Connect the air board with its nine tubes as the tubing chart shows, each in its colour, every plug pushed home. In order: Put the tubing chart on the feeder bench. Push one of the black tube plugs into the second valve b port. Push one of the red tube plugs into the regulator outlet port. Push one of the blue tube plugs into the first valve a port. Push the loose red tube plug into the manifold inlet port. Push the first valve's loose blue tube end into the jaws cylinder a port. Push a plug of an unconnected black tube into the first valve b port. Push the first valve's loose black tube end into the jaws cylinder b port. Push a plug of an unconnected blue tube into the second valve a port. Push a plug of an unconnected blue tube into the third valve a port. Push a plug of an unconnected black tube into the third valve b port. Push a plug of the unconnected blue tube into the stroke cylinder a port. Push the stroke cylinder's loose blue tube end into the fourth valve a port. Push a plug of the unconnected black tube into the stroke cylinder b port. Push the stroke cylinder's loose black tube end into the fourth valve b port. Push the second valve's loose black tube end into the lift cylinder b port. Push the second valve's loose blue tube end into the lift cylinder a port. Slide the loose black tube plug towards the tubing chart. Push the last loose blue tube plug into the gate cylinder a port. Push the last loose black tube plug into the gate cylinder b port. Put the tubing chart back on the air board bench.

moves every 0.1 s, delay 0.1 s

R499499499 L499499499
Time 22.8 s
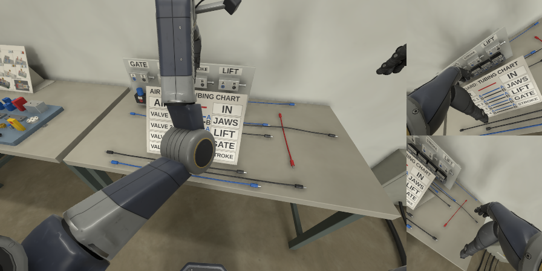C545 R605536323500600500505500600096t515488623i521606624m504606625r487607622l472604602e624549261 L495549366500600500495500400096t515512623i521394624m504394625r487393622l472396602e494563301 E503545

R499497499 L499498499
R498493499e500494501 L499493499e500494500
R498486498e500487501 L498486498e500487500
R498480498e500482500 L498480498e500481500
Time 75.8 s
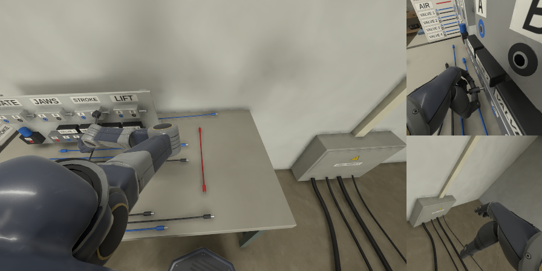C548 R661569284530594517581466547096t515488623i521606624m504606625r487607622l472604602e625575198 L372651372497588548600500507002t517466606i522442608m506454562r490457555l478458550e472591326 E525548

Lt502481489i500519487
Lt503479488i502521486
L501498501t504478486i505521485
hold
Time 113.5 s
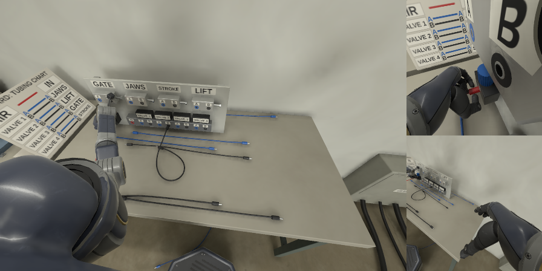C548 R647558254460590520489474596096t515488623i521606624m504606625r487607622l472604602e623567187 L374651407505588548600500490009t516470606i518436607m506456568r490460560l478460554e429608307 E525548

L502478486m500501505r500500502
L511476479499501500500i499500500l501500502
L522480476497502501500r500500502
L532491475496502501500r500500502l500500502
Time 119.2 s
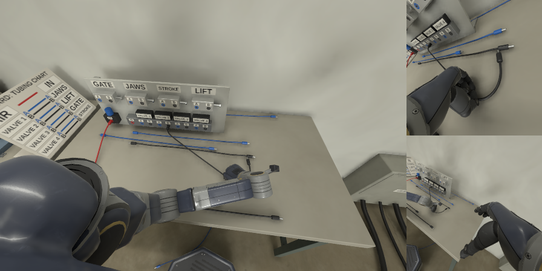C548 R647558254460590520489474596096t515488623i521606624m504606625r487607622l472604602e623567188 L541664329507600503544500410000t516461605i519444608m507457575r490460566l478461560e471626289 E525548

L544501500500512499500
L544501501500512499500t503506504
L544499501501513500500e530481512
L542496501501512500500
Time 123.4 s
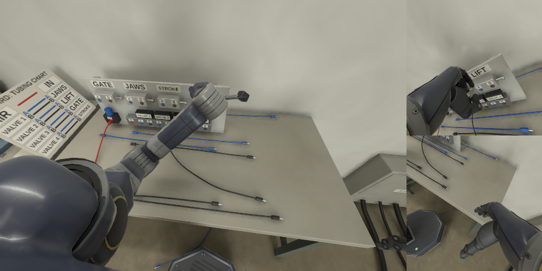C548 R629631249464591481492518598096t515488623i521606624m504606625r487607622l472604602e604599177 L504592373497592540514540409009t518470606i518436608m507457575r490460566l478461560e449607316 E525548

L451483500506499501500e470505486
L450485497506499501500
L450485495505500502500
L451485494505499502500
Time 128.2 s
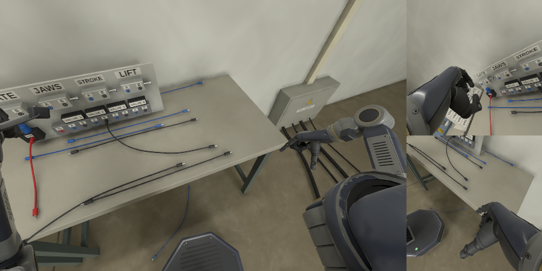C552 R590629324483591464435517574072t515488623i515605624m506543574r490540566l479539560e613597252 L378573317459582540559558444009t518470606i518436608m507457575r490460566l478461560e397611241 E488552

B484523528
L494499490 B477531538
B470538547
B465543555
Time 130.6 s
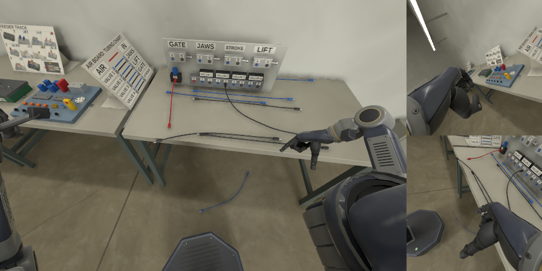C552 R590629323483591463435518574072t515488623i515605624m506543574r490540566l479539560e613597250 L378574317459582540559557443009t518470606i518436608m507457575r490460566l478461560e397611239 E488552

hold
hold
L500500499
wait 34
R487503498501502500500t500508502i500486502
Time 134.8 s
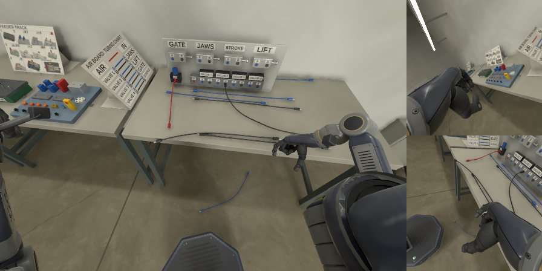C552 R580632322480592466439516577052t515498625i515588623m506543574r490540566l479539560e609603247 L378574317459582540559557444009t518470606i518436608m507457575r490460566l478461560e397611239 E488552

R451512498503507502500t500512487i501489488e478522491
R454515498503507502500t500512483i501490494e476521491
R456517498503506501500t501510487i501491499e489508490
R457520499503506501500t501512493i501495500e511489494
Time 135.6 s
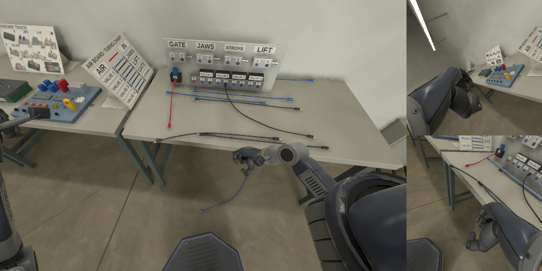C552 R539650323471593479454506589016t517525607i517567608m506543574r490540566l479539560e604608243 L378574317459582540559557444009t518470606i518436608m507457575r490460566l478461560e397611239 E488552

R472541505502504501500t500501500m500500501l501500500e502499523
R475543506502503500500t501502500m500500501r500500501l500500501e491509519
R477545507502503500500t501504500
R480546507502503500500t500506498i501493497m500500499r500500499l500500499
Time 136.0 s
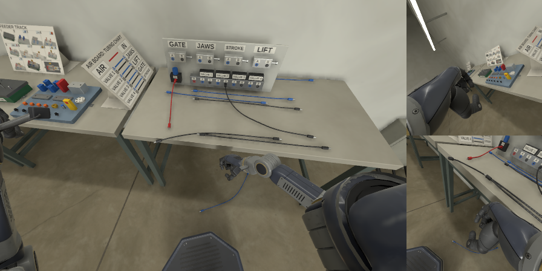C552 R524671326469593483460504592012t517527606i517565608m506543574r490540566l479539560e604609252 L378574317459582540559557444009t518470606i518436608m507457575r490460566l478461560e397611239 E488552

R481546507502502500500t500501500i500499500m500501500r500500499l501500500
R481546508501502500500i500501500m500500501r500501500
R480546508501503500500t500499501m500500501r500500501
R479545508502503500500e462521504
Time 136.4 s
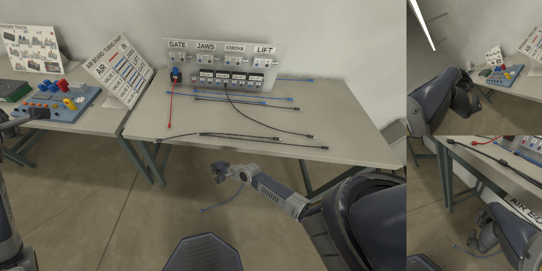C552 R515691330467593485463502593009t517530606i518564607m506544574r490540566l479539560e592619256 L378574317459582540559557444009t518470606i518436608m507457575r490460566l478461560e398611239 E488552

R479544507502502500500e462518507
R483537505501502500500
R489529502501502500500
R495517501
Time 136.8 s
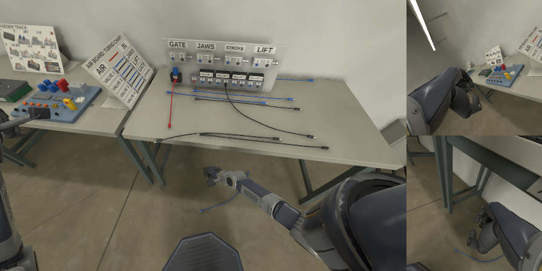C552 R506709333466593487466501594009t517530607i518565608m506543575r490540567l479539560e578626260 L378574317459582540559557444009t518470606i518436608m507457575r490460566l478461560e398611239 E488552

hold
hold
hold
hold
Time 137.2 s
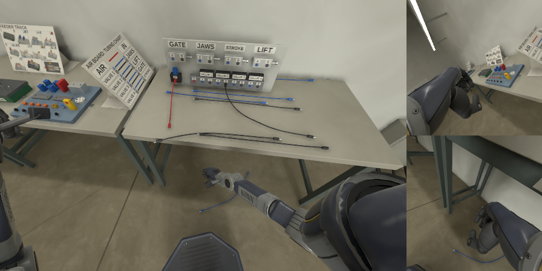C552 R505712333466593488467500594009t517530607i518565608m506543575r490540567l479539560e575626262 L378574317459582540559557444009t518470606i518436608m507457575r490460566l478461560e398611239 E488552

hold
R501500500
hold
R501499500
hold
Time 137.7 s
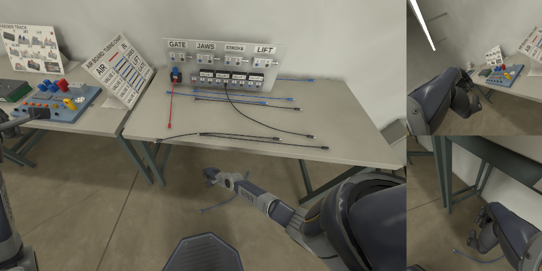C552 R505712333466593488467500594009t517530607i518565608m506543575r490540567l479539560e575626262 L378574317459582540559557444009t518470606i518436608m507457575r490460566l478461560e398611239 E488552

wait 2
R501501499 L501500499
R501504499e499505499 L501503499e499504501
R501508499e499510499 L501507499e499508501
R500511500e500513500 L500511499e499512501
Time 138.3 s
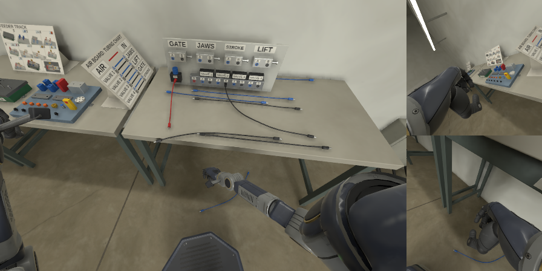C552 R505712333466593488467500594009t517530607i518565608m506543575r490540567l479539560e575626262 L378574317459582540559557444009t518470606i518436608m507457575r490460566l478461560e398610239 E488552

R500514500e500515501 L500514499e499515501
R501517499e500518500 L501517499e499518501
R501520499e500520501 L501520499e501520500
R500523499e500520504 L501523499e503523498
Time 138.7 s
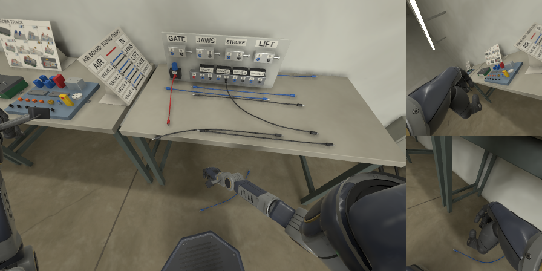C552 R505712333466593488467500594009t517530607i518565608m506543575r490540567l479539560e575625262 L378574317459582540559557444009t518470606i518436608m507457575r490460566l478461560e398610239 E488552

R500525500e500519506 L501524499e504524497
R501523500e500519504 L501523499e503523498
R501519499e500520500 L501520499e501521500
R501518499e500520499 L500518498e500519501
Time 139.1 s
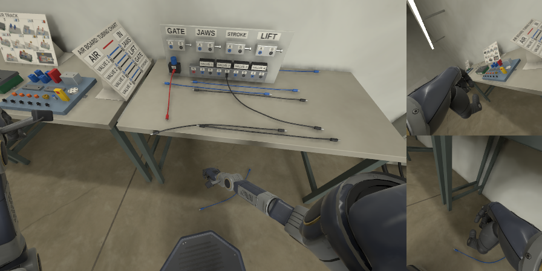C552 R505713333466593488466500594009t517530607i518565608m506543575r490540567l479539560e575625264 L378576317459582540559557443009t518470606i518436608m507457575r490460566l478461560e399611238 E488552

R500519499e500520501 L500518498e500519501
R500520500e500520502 L501519499e500520500
R501519500e500520500 L501519500e499519501
R501519500e500520500 L501519499e499519500
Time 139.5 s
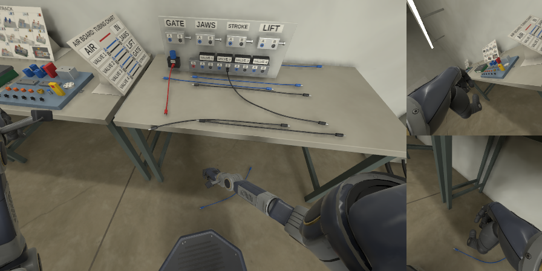C552 R505713333466593488467500594009t517530607i518565608m506543575r490540567l479539560e575625264 L378576317459582540559557444009t518470606i518436608m507457575r490460566l478461560e399611238 E488552

R500519499e500520500 L501519499e499519501
R500520499e500520500 L501520499e500520500
R501519499e500520500 L500519499e500520501
R501518499e500520499 L500518499e499519501
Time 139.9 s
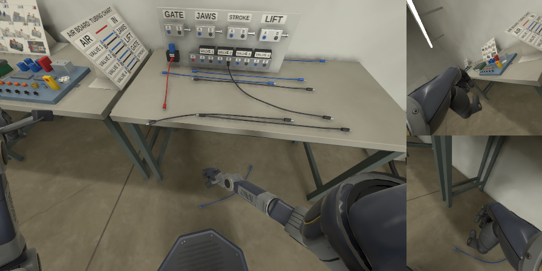C552 R505713333466593488467500594009t517530607i518565608m506543575r490540567l479539560e575626264 L378576317459582540559557444009t518470606i518436608m507457575r490460566l478461560e399612238 E488552

R500520500e500520501 L501519499e500520500
R500520500e500520501 L501520499e500520500
R501518500e500520500 L501519499e499520501
R500519499e500520500 L500519499e500520501
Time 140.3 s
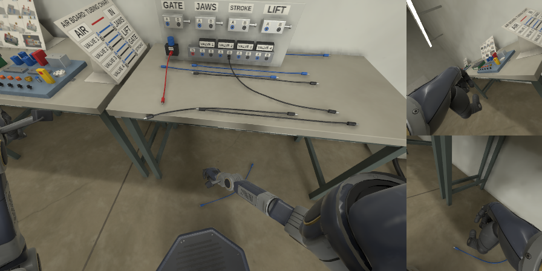C552 R505713333466593488467500594009t517530607i518565608m506543575r490540567l479539560e575626264 L378576317459582540559557444009t518470606i518436608m507457575r490460566l478461560e399612238 E488552

R500520499e500520500 L501519499e500520501
R500520499e500520501 L501520499e500520500
R501519499e500520500 L501519499e500520500
R501520500e500520501 L500519499e500520500
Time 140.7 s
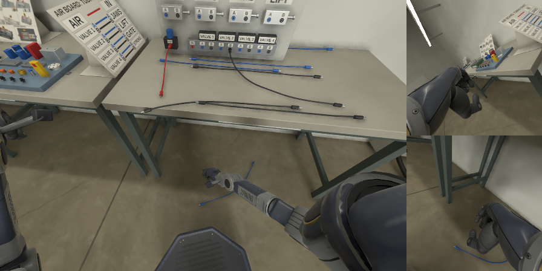C552 R505713333466593488467500594009t517530607i518565608m506543575r490540567l479539560e575625264 L378576317459582540559557444009t518470606i518436608m507457575r490460566l478461560e399611238 E488552

R500520500e500520502 L501520499e500520500
R500518500e500520499 L501519499e499519501
R500519499e500520500 L500519499e500520501
R501520499e500520501 L500519499e500520501
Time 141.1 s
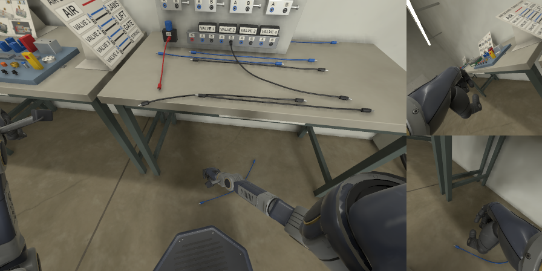C552 R505713333466593488467500594009t517530607i518565608m506543575r490540567l479539560e575625264 L378576317459582540559557444009t518470606i518436608m507457575r490460566l478461560e399611238 E488552

R501519500e500520500 L501519499e499519501
R500520500e500520501 L501520499e500520500
R500520499e499520500 L501520499e500520500
R501519500e500520500 L500519499e500520501
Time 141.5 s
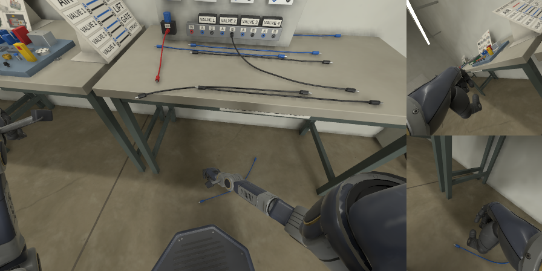C552 R505713333466593488466500594009t517530607i518565608m506543575r490540567l479539560e575625264 L378576317459582540559557443009t518470606i518436608m507457575r490460566l478461560e399611238 E488552

R500519500e500520500 L500519499e500520501
R500519499e500520500 L501519500e499520501
R500518499e500520498 L501517500e498518502
R500515500e500521496 L501514499e496516503
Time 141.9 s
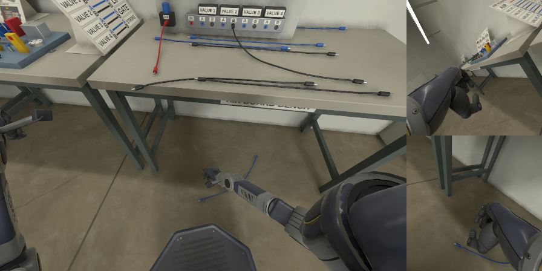C552 R505713333466593488467500594009t517530607i518565608m506543575r490540567l479539560e575625264 L378575317459582540559557444009t518470606i518436608m507457575r490460566l478461560e399611238 E488552

R500511500e500518496 L501511499e496512503
R500507499e500511498 L501507499e498508501
R500504499e500504500 L500504499e500504500
Re500501501
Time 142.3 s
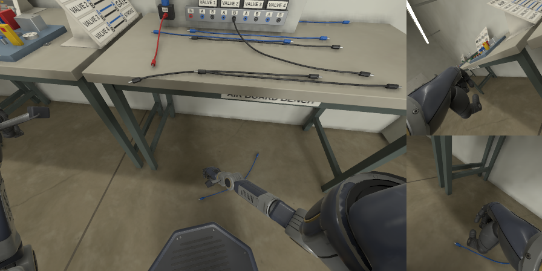C552 R505711333466593488467500594009t517530607i518565608m506543575r490540567l479539560e575626262 L378574317459582540559557444009t518470606i518436608m507457575r490460566l478461560e397610239 E488552

hold
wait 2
R500503500e500503501 L501503500e500504500
R500508500e500508501 L501508500e500509500
R501513500e500513500 L501513499e500514500
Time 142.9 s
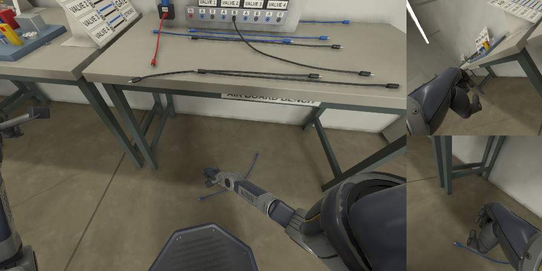C552 R505711333466593488467500594009t517530607i518565608m506543575r490540567l479539560e575627262 L378574317459582540559557444009t518470606i518436608m507457575r490460566l478461560e398611239 E488552

R501517500e500518500 L501517499e500517500
R500521499e500520501 L500520499e501521500
R500524499e500520504 L500523499e503524499
R500524500e500519505 L501524500e504524498
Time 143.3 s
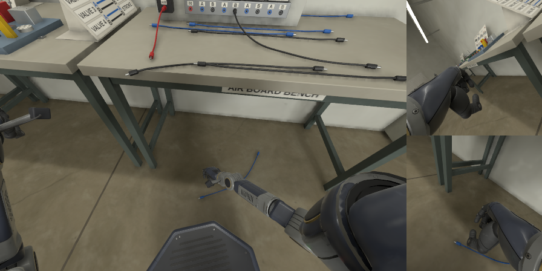C552 R505712333466593488467500594009t517530607i518565608m506543575r490540567l479539560e575626263 L378574317459582540559557444009t518470606i518436608m507457575r490460566l478461560e398611239 E488552

R501522500e500519504 L501523500e503523498
R501520500e500519501 L500520499e501521499
R500518500e500520499 L500517499e499519501
R500519499e500520500 L500518499e499519501
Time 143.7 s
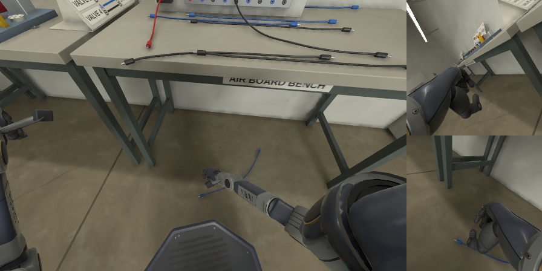C552 R505713333466593488466500594009t517530607i518565608m506543575r490540567l479539560e575626264 L378576317459582540559557443009t518470606i518436608m507457575r490460566l478461560e399612238 E488552

R500520499e500520501 L501520499e500520500
R500519500e500520500 L501519499e500520500
R500520500e500520501 L501519499e500520500
R501519500e500520500 L500519499e500520500
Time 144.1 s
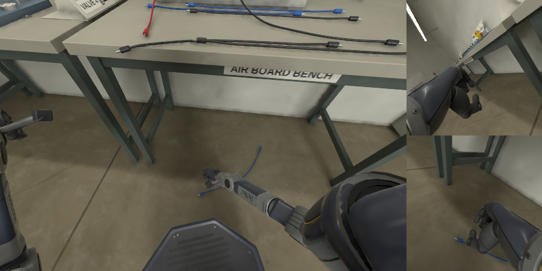C552 R505713333466593488467500594009t517530607i518565608m506543575r490540567l479539560e575626264 L378576317459582540559557444009t518470606i518436608m507457575r490460566l478461560e399612238 E488552

R501520500e500520500 L500520499e500520500
R500519500e500520500 L500519500e499520501
R500519500e500520500 L501519500e500520501
R500518500e500520499 L501518499e499519501
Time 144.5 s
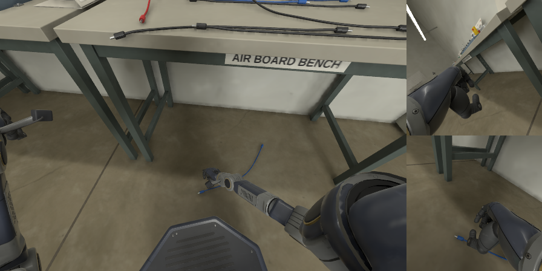C552 R505713333466593488467500594009t517530607i518565608m506543575r490540567l479539560e575626264 L378576317459582540559557444009t518470606i518436608m507457575r490460566l478461560e399612238 E488552

R500519499e500520499 L501519499e499520500
R500520499e500520500 L500519499e500520500
R500521500e500520502 L500520500e501521500
R500520500e500520501 L501520500e500520500
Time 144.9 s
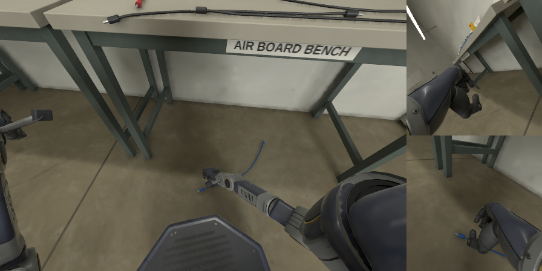C552 R505713333466593488467500594009t517530607i518565608m506543575r490540567l479539560e575626264 L378575317459582540559557444009t518470606i518436608m507457575r490460566l478461560e399612238 E488552

R500519500e500520500 L501519499e500520500
R500519500e500520500 L500519499e500520500
R500519500e500520500 L500519500e500520500
R500519500e500520500 L500519499e500520500
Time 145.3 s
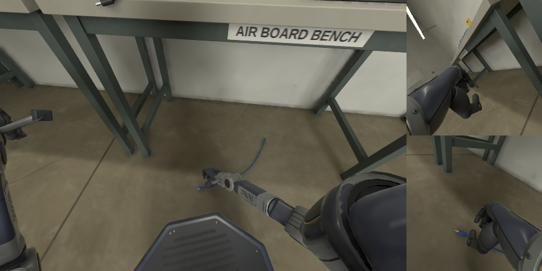C552 R505713333466593488467500594009t517530607i518565608m506543575r490540567l479539560e575626264 L378576317459582540559557444009t518470606i518436608m507457575r490460566l478461560e399612238 E488552

R500517500e500520498 L501517499e498518501
R500514500e500521495 L501514499e495515503
R500510500e500516495 L500509500e496511503
R500505499e500507498 L500505500e499505502
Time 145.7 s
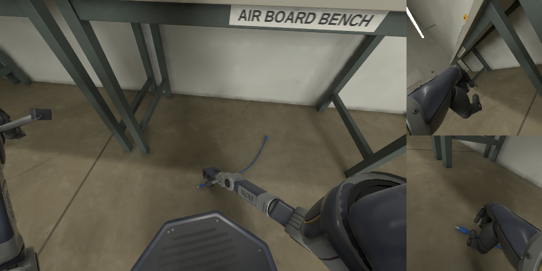C552 R505712333466593488467500594009t517530607i518565608m506543575r490540567l479539560e575627263 L378575317459582540559557444009t518470606i518436608m507457575r490460566l478461560e398612239 E488552

Re500501501
R500500500
hold
hold
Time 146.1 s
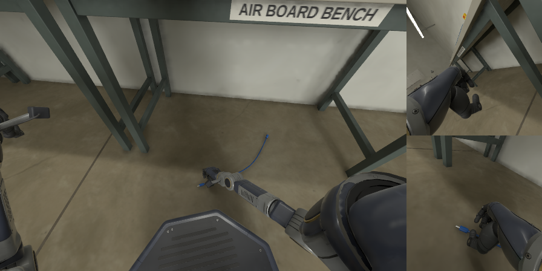C552 R505711333466593488467500594009t517530607i518565608m506543575r490540567l479539560e575626263 L378574317459582540559557444009t518470606i518436608m507457575r490460566l478461560e397611239 E488552

R497512497t500498500i500502500
R493523495
R493523496t500498500
R495518497500501500500
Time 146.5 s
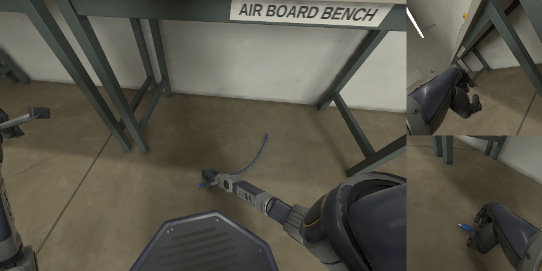C552 R504717332466593488466500594011t517529606i518566608m506543575r490540567l479539560e574626266 L378574317459582540559557444009t518470606i518436608m507457575r490460566l478461560e398611239 E488552

R495515497
R496512499
R498506501
hold
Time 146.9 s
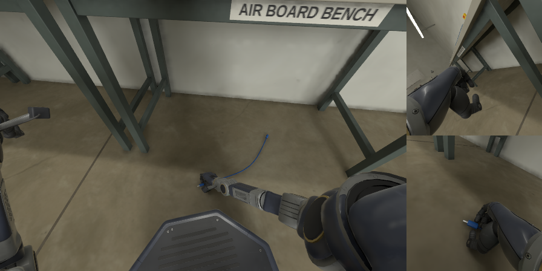C552 R501724331466593488467500594012t517528606i518567608m506543575r490540567l479539560e571624276 L378574317459582540559557444009t518470606i518436608m507457575r490460566l478461560e398611239 E488552

hold
Rt500504500i500496500
Rt500505500i500495500
hold
Ri500495500
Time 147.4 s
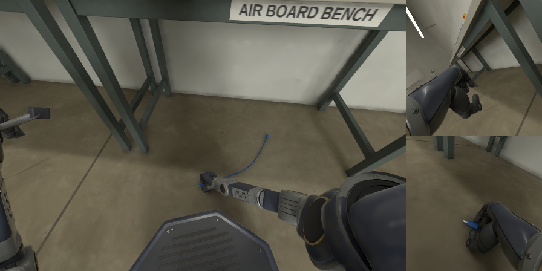C552 R501724332466593488467500594010t518529606i518564608m506543574r490540567l479539560e571624277 L378574317459582540559557444009t518470606i518436608m507457575r490460566l478461560e398611239 E488552

Ri500495500
Rt499503500
Rt499503500i500495500
R500501498t499501500i500499500
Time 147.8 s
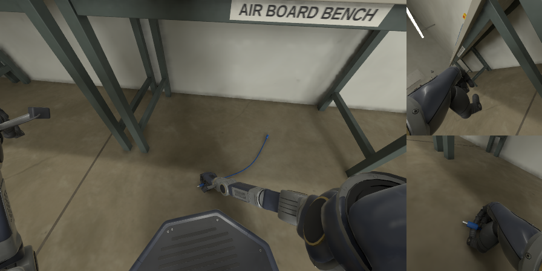C552 R501724332466593488467500595005t518532606i518560608m506543574r490540567l479539560e571624277 L378574317459582540559557444009t518470606i518436608m507457575r490460566l478461560e398611239 E488552

Rt500507496i501492496m500500498r500500498l500500498
Rt501515491i503485490m500500497r500500497l500500497
Rt503521487i505480486m500500497
Rt502519489i504481487m500500497r500500497l501500497
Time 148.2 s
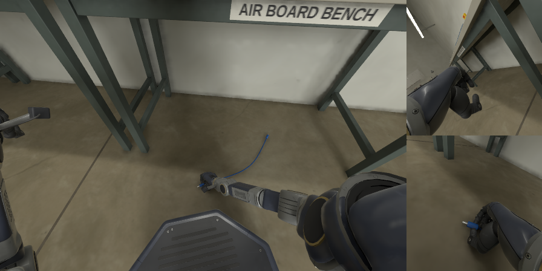C552 R501724332466593488467500595002t518534605i519558607m506543573r490540565l479539558e571623277 L378574317459582540559557444009t518470606i518436608m507457575r490460566l478461560e398611239 E488552

Rt502517492i503483491m500500497r500500497
Rt501512495i502487494m500500497l501501498
Rt501509496i502489495m500500497r500500497l500500498
R499498498499500501500t501512494i502487493m500500497l500500498e500503493
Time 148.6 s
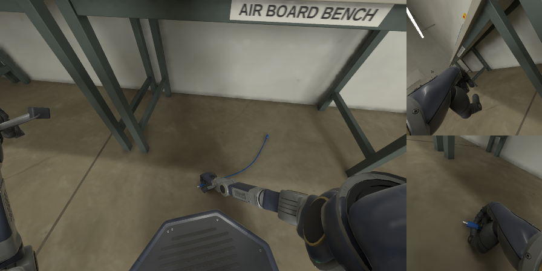C552 R501724332466593488467500594001t518535605i519557607m506543569r490540562l479539555e571624277 L378574317459582540559557444009t518470606i518436608m507457575r490460566l478461560e398611239 E488552

R499490499498500504500t502515492i501484490m500500497r500501497l500500498e500508477
R499477501498500509500t502513493i502486492m500500497r500501497l500501498e506506474
R498463502497500512500t502509496i502490495m500500497l500501498e518498484
R497455501496500513500t502510495i502489494m500501498r500501498l500501498e525494491
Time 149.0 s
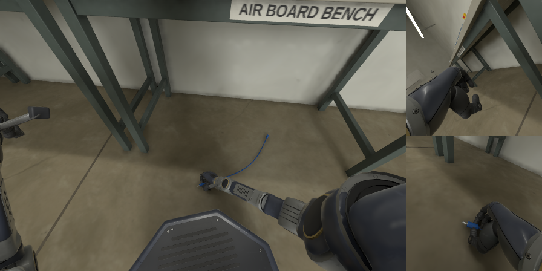C552 R501719331460591486468500595001t518534606i518557608m506543565r490540558l479540553e572626270 L378574317459582540559557444009t518470606i518436608m507457575r490460566l478461560e398611239 E488552

R495451501495500513500t502513493i503487492m500501498e524492493
R494449501495500514500t502515492i504485490r499501499l500501499e521492494
R495449501495500514500t502517490i504483488m500501499r499502499e518493494
R495449501495500514500t502519489i504481487e515494494
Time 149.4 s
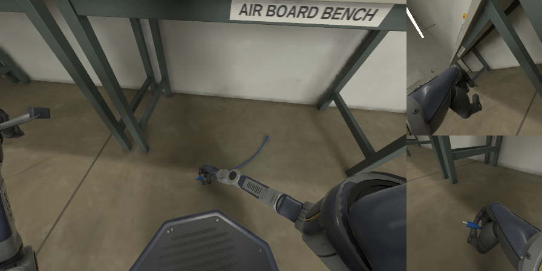C552 R498698332443580481468500595002t518534606i518557608m506544563r490541556l478541551e583622266 L378574317459582540559557444009t518470606i518436608m507457575r490460566l478461560e398611239 E488552

R493448502495500515500t503520488i505480486e512494495
R493449501495500514500
R495449501495500514500
R496449500495500514500t502518490i504483488
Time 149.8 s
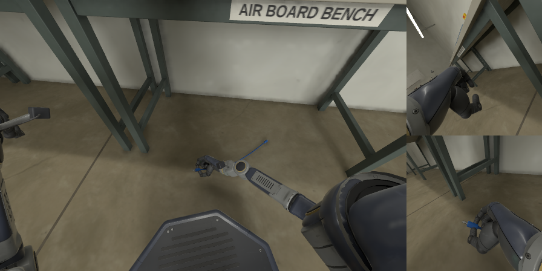C552 R495677332429566476468500595002t518535605i519557607m506545562r490543556l478542551e589619264 L378574317459582540559557444009t518470606i518436608m507457575r490460566l478461560e398611239 E488552

R497449500496500512500t501516492i503484490e511494499
R498449500496499511500t501513493i503486491r500501499e512492502
R500448499497499510500t501511495i502488493e512491502
R502447499497499510500t502512494i502487492e513490502
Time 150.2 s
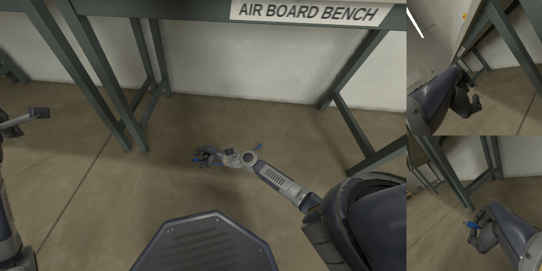C552 R493651332417547471468501595002t518535606i519557608m506545562r490543556l478542551e594616263 L378574317459582540559557444009t518470606i518436608m507457575r490460566l478461560e397611239 E488552

R503447498497499509500t502511495
R504447497497499507500t503514493i499486491
R506448497498499506500t503516491i502484489
R508450496498498505500t502519489i503482488e515484506
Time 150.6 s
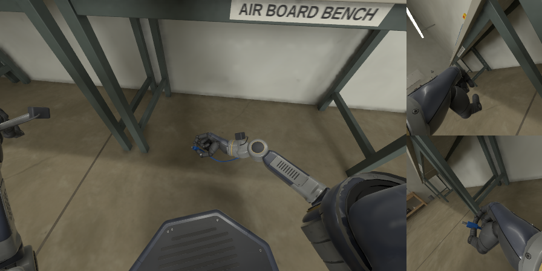C552 R494626331412535469467501594002t518534606i519557608m506545562r490543555l478542551e600611265 L378574317459582540559557444009t518470606i518436608m507457575r490460566l478461560e397611239 E488552

R512450496499498504500t502521487i504481486e516481506
R514449496499498504500e516480505
R515449496499497503500i504480486e515478506
R516449495499497502500t503520488e515477505
